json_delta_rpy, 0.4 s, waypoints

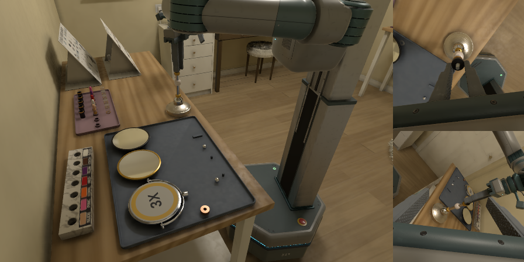R 435 -334 307, -10 94 -33, 61 32 72, 128. L 526 -104 216, 0 1 -100, -53 -85 -1, 26. Base. Camera 561 920 614, -9 -81 -58, -99 11 0

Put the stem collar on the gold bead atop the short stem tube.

{"right": {"position": {"x": 0.0, "y": 0.1, "z": 0.0}}, "left": {"position": {"x": 0.2, "y": 0.0, "z": -5.0}, "rotation": {"roll": -0.1, "pitch": -0.1, "yaw": 0.0}, "grip": 0.00}}
